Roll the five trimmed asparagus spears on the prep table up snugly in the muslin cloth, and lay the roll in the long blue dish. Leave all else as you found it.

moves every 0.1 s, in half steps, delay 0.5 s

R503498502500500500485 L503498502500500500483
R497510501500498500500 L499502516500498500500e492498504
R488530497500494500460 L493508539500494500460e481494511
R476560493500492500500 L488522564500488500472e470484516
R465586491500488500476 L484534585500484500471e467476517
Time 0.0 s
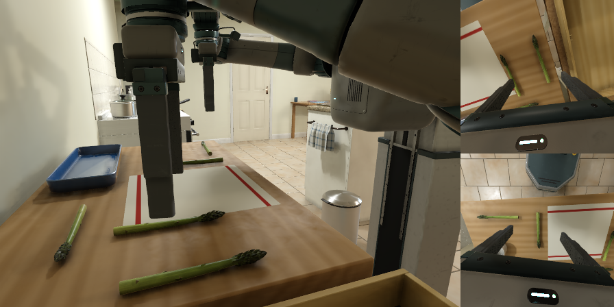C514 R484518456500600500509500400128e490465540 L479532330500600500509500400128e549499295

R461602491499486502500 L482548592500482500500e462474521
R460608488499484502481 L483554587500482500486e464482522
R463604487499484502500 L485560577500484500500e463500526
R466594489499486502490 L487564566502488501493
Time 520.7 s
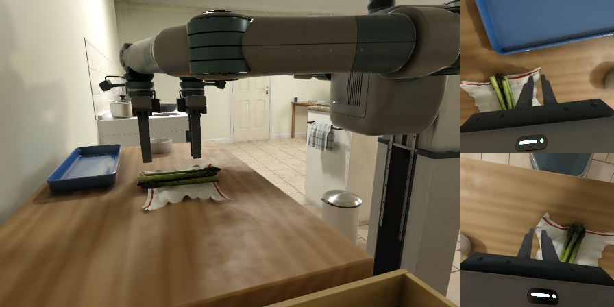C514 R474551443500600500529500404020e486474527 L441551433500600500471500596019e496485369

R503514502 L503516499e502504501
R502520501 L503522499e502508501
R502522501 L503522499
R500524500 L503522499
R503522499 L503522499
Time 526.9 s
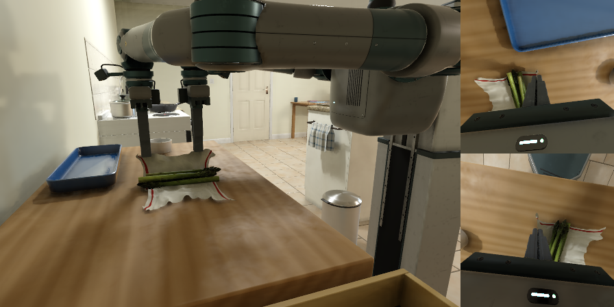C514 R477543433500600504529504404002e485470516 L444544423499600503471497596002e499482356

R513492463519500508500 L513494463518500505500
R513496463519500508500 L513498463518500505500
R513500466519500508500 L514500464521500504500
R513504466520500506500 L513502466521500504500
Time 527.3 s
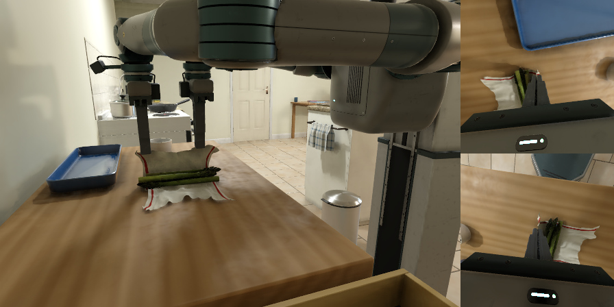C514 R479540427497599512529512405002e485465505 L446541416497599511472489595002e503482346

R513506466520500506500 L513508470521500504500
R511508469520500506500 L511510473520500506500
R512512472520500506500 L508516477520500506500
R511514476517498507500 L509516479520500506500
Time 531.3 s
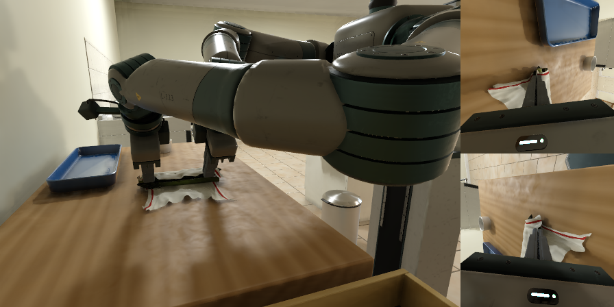C514 R485552407482577561523563426002e501474448 L452552399482578560478437574002e532506308

hold
hold
R503502502 L503500502
R502504501500500500515 L503502502500500500514
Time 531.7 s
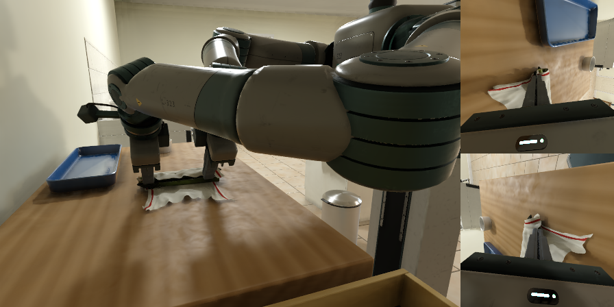C514 R485553407482576562522564427002e501477447 L451552399481577562478436573002e533507308

R502506501500500500505e502518494 L503502499500500500505
R502504501500500500494e500520500 L504502498
R503502499e500522500 L504502498500500500495
Re501516498
R503500499 L503500499
hold
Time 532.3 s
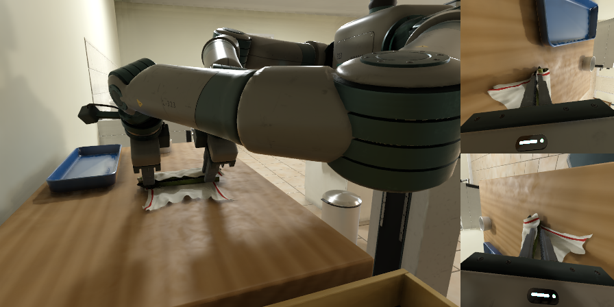C514 R485554407482576562522565427017e501477447 L451553399482577562478436573016e533507308

R502498501
L502496501
R503494499e502512497 L503492499e497502505
R505488496e502516497 L503486495e502490497
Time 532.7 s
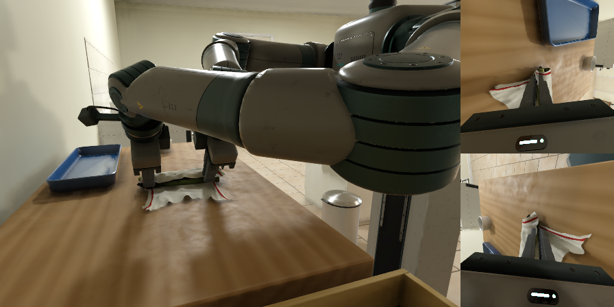C514 R485554407482576562522564427009e501480447 L452553398482577562478436573009e533508308

R505488496 L506478487
R504492498 L507472483
R504494501 L506478487
hold
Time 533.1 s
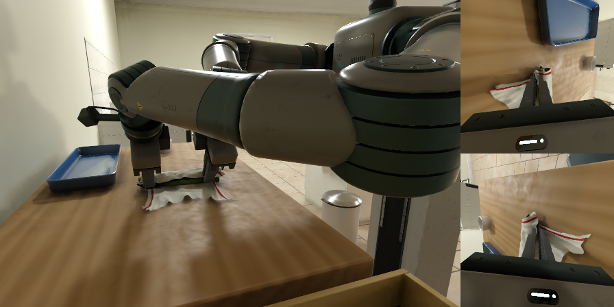C514 R485554407482576562522565427009e501480447 L452553398482577562478436573009e533508308

hold
hold
R503494495486500496500e492480516 L504494491489500498509
R507488486471500493505e481462533 L505490482480500494506
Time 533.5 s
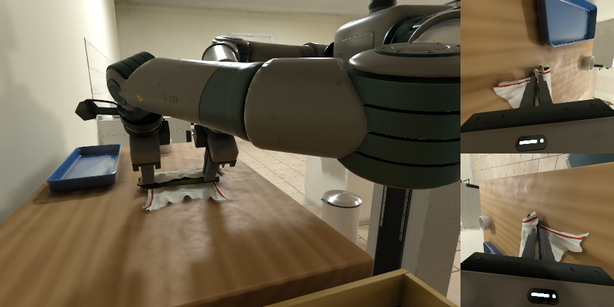C514 R485553406482576562522565427009e501482447 L452550396482577562478436573009e534506306

R509480479463500490500e476448547 L508488477473500494500
R509480475462500489500e479448546 L509488475471500493500
R513482470462500489500e480462544 L511492473471500493500
R515488467462500489500 L512494472471500493500
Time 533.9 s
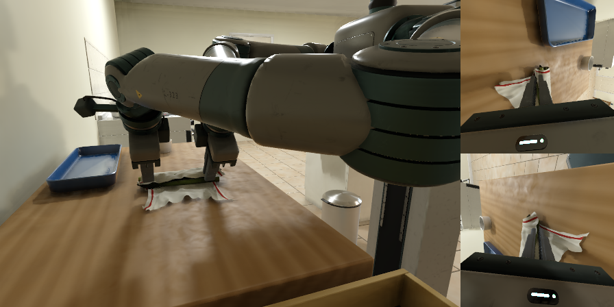C514 R485553406482577562523564427009e501481447 L452549395482577561478436573009e535505306

R515492467466500489500 L510498471469500492500
R512496467472500491500 L512500472469500492500
R511500469476500493504 L510500471471500490500
R512500467476500493503 L511502469472500491505
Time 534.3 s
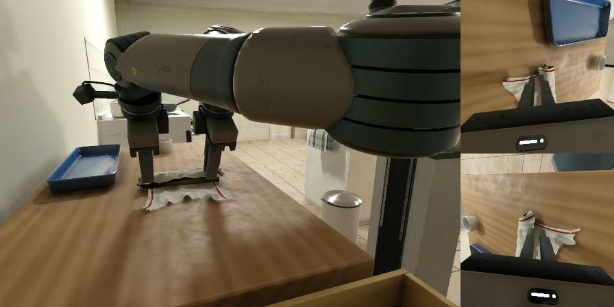C514 R486550402486588545526547416014e497474454 L453548391485585550475448582015e532500307

R511500466476500493500 L511500469471500493500
R512500465477500492500 L513502470471500493500
R512502465478500493500 L513504470469500492500
R514502464478500493503 L513508470469500492500
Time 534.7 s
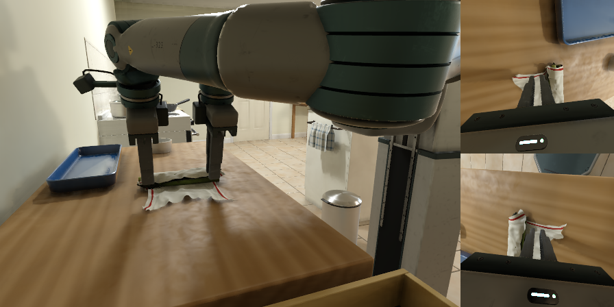C514 R489549396492596528528529409016e494471461 L455548386489593535473464589015e528495309

R514504461476500493500 L513510470469500492500
R513504463477500494500 L513510470472500491500
R509502475483500496500 L510506478480500494500
hold
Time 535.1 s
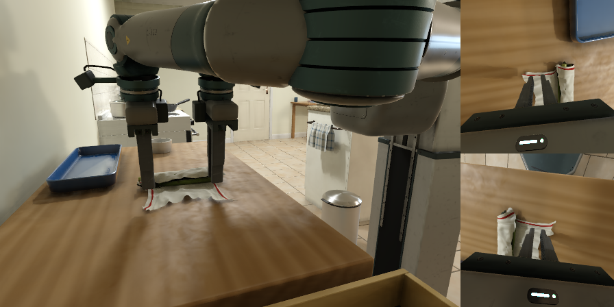C514 R490550390496599515529516406017e492473464 L457548380494598519472480594020e525491312

hold
hold
hold
hold
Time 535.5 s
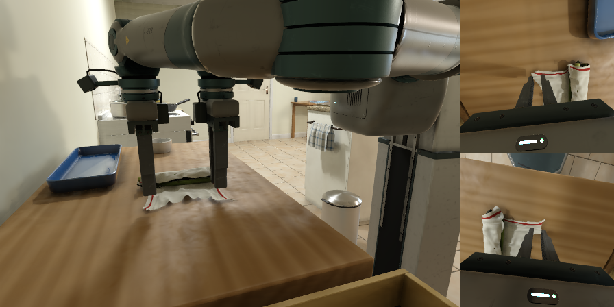C514 R492551383500600502530502405020e491476466 L459551375499600503471497596020e522488315

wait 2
R501506503 L502508501
R502516501 L502516501500500500504e499502502
R502522501 L502524501e499506502
R502524501 L502522501500500500497e498510503
R502524501 L502524501
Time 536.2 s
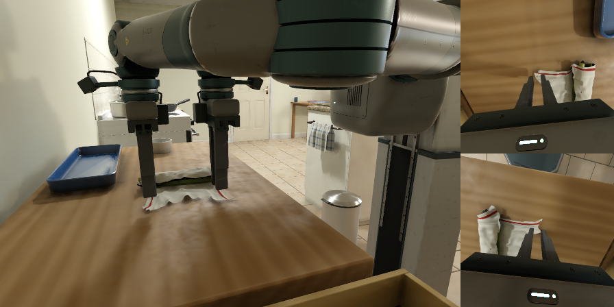C514 R493551382500600500530500405020e491477467 L459551374500600500471500596020e521488316

R500522500 L502522501
L502516501
R502506501
hold
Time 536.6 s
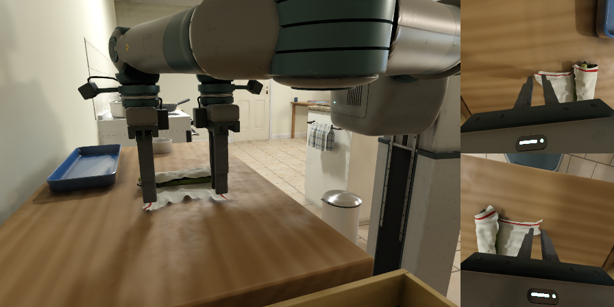C514 R492554382500600500530500405020e491479467 L459554374500600500471500596024e521488316

hold
hold
hold
hold
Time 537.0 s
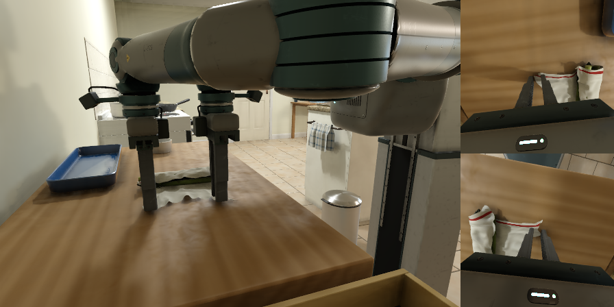C514 R492557382500600500530500405020e491481467 L459558374500600500471500596020e521490316

R502502501 L502500501
R502508501 L502508501
R503512502 L502512501
R502510504 L501512503
R501508503 L501508503
R501508503
R501506503 L502506501
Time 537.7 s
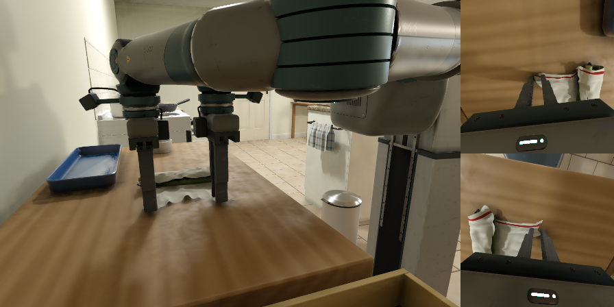C514 R492558382500600500530500405020e491481467 L459558373500600500471500596020e521491316

hold
R501504503 L502504501
hold
R501504503498500499497 L501504503500500500503
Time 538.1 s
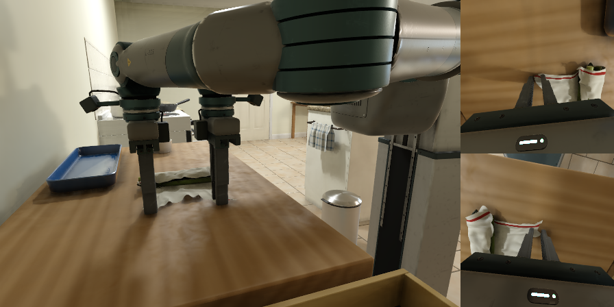C514 R493559382500600500530500405020e491482466 L459559373500600500471500596020e521491316

L502504504500500500503
R501504506500500500495 L501504506500500500492
R500504507 L500504507
R499502509500500500492 L500504507498500499497
R499504509
R500504507498500499497 L500502507498500499497
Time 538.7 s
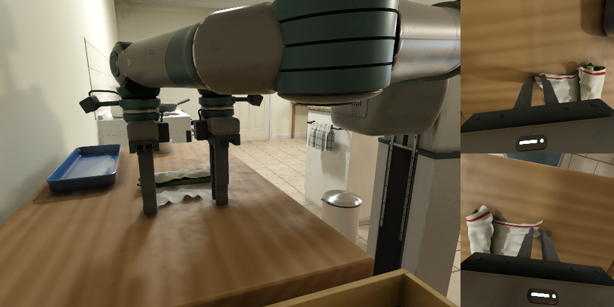C514 R492559382500600500530500405020e491482466 L459559373500600500471500596023e521491316

R500504507
R501502506500500500497 L501504506500500500497
R500504507 L501504506
R500504507500500500505 L501504506500500500505
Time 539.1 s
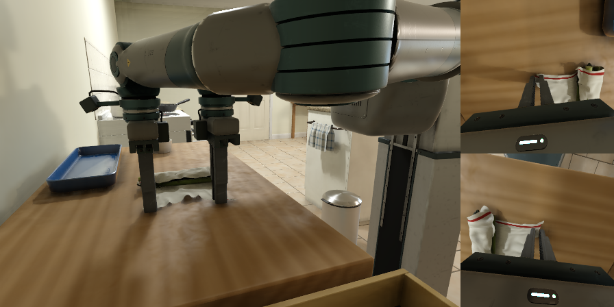C514 R492559383500600500530500405012e491482467 L459559374500600500471500596012e521492317

L500504507
R500504507500500500497 L500504507500500500497
hold
hold
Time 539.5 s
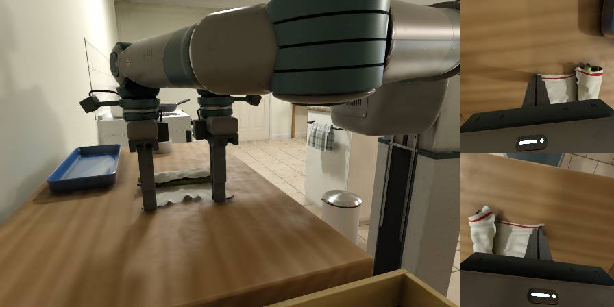C514 R492559383500600500530500404002e490482468 L458559375500600500471500596002e520491317

L503504502
hold
hold
hold
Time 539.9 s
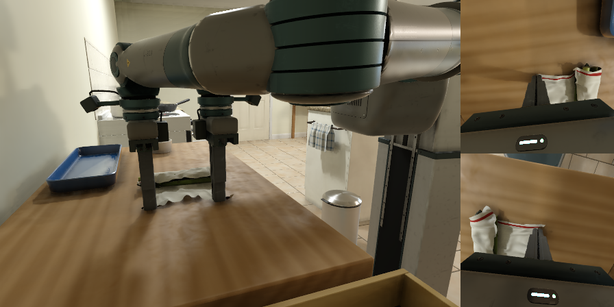C514 R492559384500600500530500405002e490482468 L458559376500600500471500596002e520492318

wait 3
R499500504 L502500504
R499496504500502500500 L501496503
R500490507 L501490506
R502482508 L501484506498502499500
R501468513 L501470510
R499458516 L499458512
R497452519 L497454515
R497452519 L498454518
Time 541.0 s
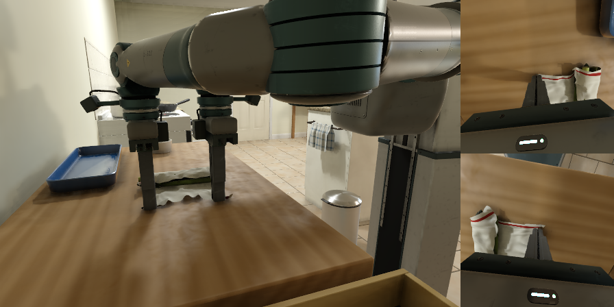C514 R492559384500600500529500404002e490482469 L458559376500600500471500596002e520492318

R497454519 L496458521
R497456522 L494458523
R497456527 L495458526498500499500
R493454532497500498500 L493456532496500499500
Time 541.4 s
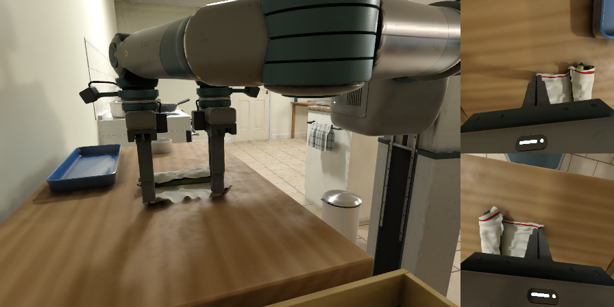C514 R491554386500600500529500404002e489479471 L458554377500600500472500596002e519490319

R494458537 L492458538
R493462543495500497500 L488462540494500498500
R493464546492500497500 L487466544492500497500
R491466547489500498500 L487470544489500498500
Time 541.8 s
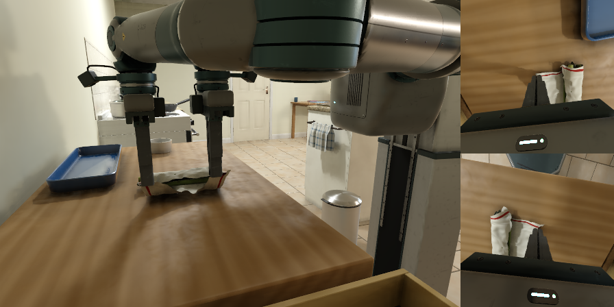C514 R490546389500600500529500404002e489475474 L457547380501600500472501596002e517486321

R491472549489500498500 L488476547488500499500e467474560
R490478551488500497500 L489482548487500498500
R489484553486500496500 L488486547485500497500
R489490553486500496500 L489492548486500496500e466476576
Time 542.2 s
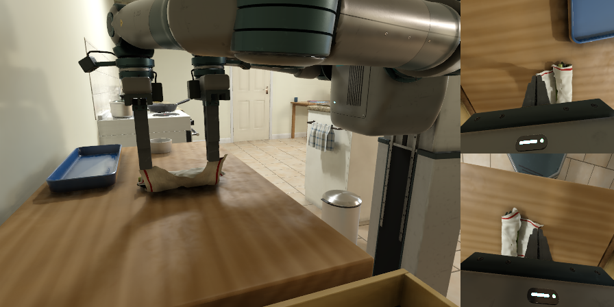C514 R489540395501600497529497404002e487471481 L454541386502600497472503596002e513483326

R490494551484500494500 L489494545483500496500e469466578
R489494548484500494500 L490496544483500496500e471468579
R492500548483500493500 L489500541483500496500e473468583
R491502547483500493500 L489502541483500496500e477470585
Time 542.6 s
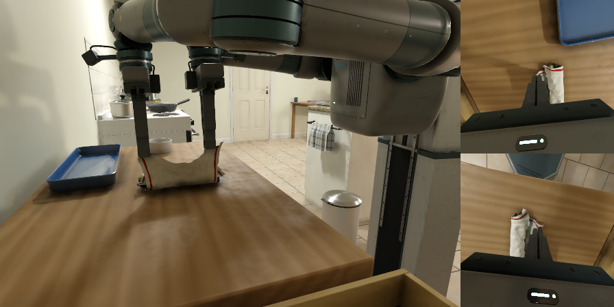C514 R487535403503600491529490405002e485470492 L452537393503599490472510595002e507478336

R491508542482500495500 L489508538483500496500e478478587
R492512538482500495500 L489510534482500498500
R493518536483500496500 L493516532483500496500e482498582
R495522533483500496500 L493518529483500496500e485496584
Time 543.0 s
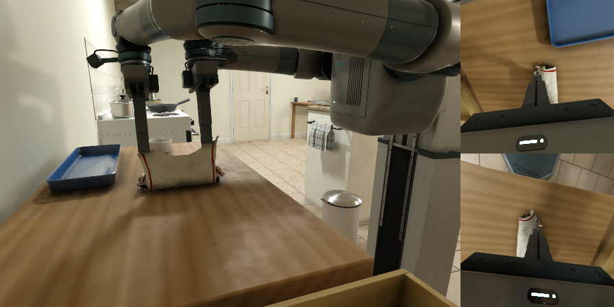C514 R484534411506598482528481406002e484473506 L450536401506598481472520594002e502473348

R494522530483502496500 L495520526483500496500e486502582
R497522527483500493500 L496520521482500498500e488508579
R494522523484500494500 L498522518483500496500
R497524519484500494500 L499520516483500496500
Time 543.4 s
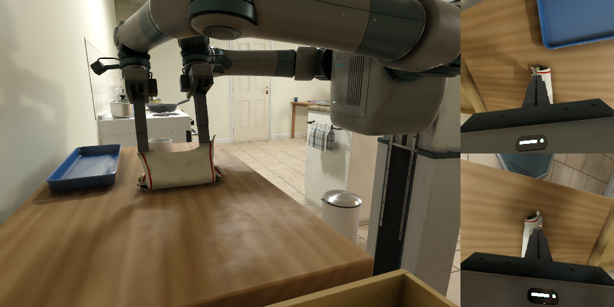C514 R482536418509595472528470409002e484479520 L447538407509595471473530591002e499469361

R497524515485500497500 L499520512485500497500
R499522512485500497500 L501516510487502498500e496514557
L503512507491502499500
R503506502
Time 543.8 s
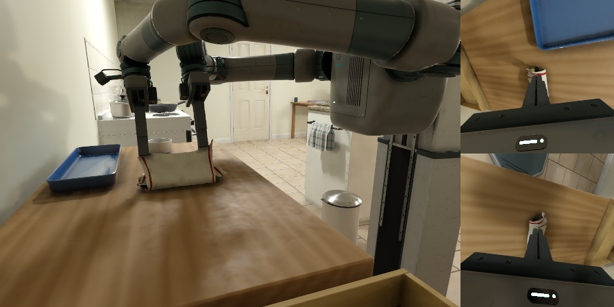C514 R481540423512592462526461412002e486486531 L446542412512592462474540588002e497468374

L503500499
hold
hold
hold
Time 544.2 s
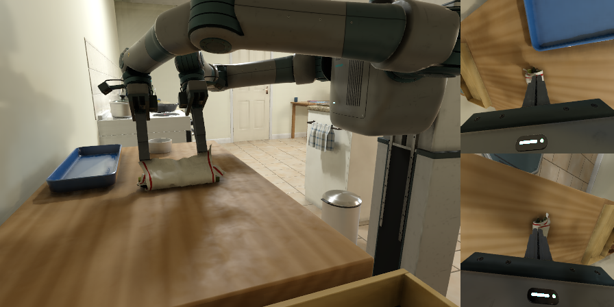C514 R480544426514588455525453416002e489493538 L446545414514588454475548584002e495471384

hold
hold
R502500497 L502500497
L503500495
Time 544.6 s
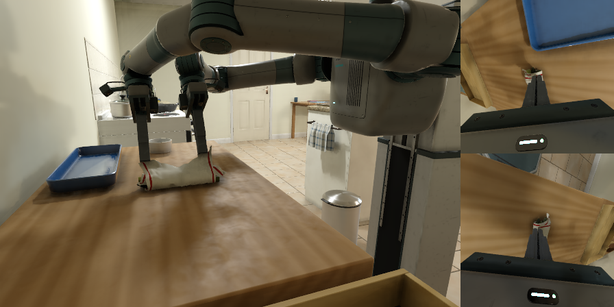C514 R480544426514587454525451416002e490494540 L446546414514587453475549584002e495471386

R501500496
R502498497
hold
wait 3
R502506501496500499500 L502504501494498498500
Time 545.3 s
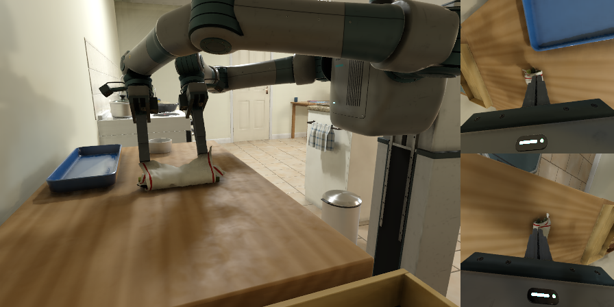C514 R480545426514587454525451416002e489494539 L446546414514587453475549584002e495471385

R501514503491500496500 L501508503491498496500
R502520504486500496500 L501514506486500496500
R501520503486500496500 L501516506486502496500
R502520501485500497500 L501516503485500497500
R501518498488500497500 L502514501487500498500
R503520495488500497500 L503514499487500498500
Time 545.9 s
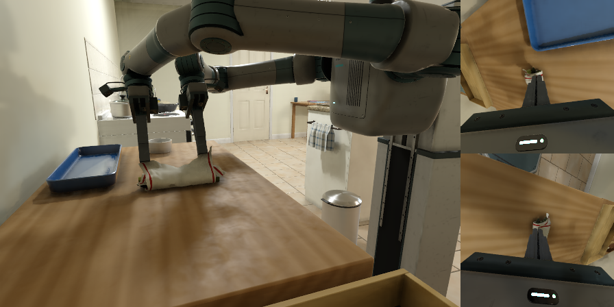C514 R480545426514587453525451416002e490495540 L446546414514587453475549584002e495471386

R503522495489502498500 L504514498489502498500
R503522495489502498500 L503512495491500499500
R502520497 L503512495492500497500
R503516495494500498500 L503510495494500498500
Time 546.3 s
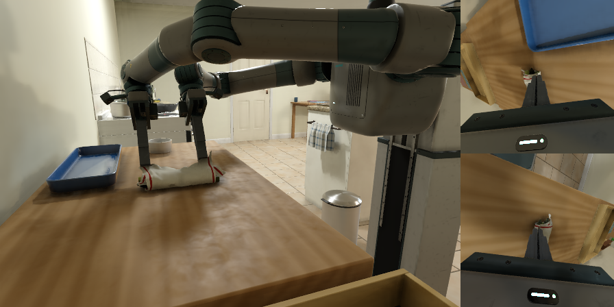C514 R480548427517583447524444421002e492501544 L445549415517583446477556579002e495475394

R504514493494500498500 L505508496494500498500
R504510493 L503504495
hold
hold
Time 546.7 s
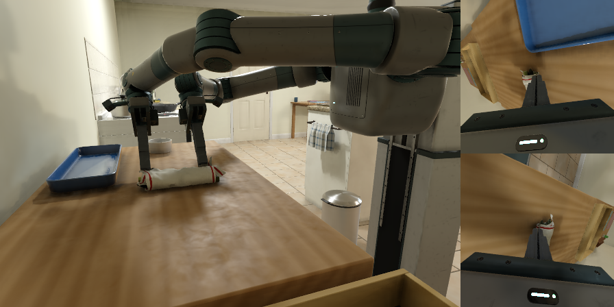C514 R480552426518579441522439424002e494506546 L445552415518579441478562575002e496479399

hold
hold
hold
hold
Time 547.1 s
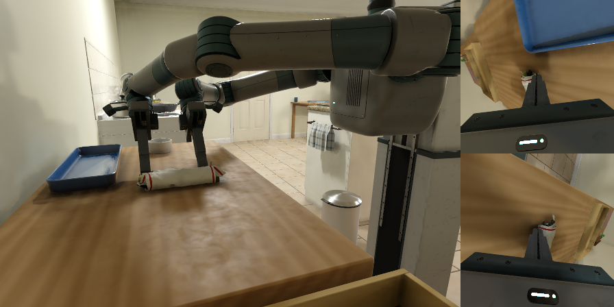C514 R481555426519577438521436426002e495509547 L445553414519576438478565573002e496481402

L505498496
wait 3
L504500498
R501500498500500500515 L504502498500500500515
R503502499500500500505 L503506499500500500505
